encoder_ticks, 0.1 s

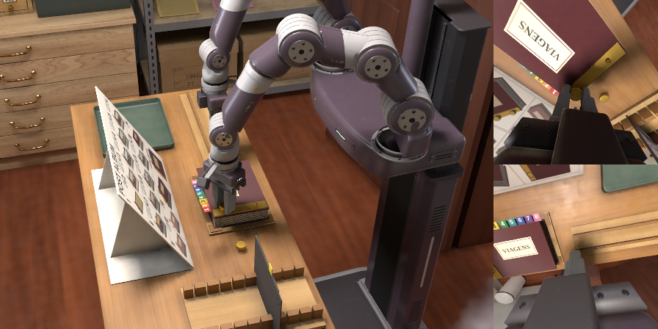R joints -3 21 29 108 0 23 7, 396 -169 977, 0 0 -100, -6 -100 0, 0. L joints -16 35 30 88 0 28 -135, 450 80 931, -1 0 -100, -49 87 1, 23. Torso joints 789. Base. Camera 842 1343 2129, -26 -73 -63, -95 32 2
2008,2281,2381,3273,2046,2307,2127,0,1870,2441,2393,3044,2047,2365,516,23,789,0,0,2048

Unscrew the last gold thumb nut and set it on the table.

2008,2282,2381,3273,2046,2307,2128,0,1870,2439,2395,3044,2040,2364,830,16,789,0,0,2048
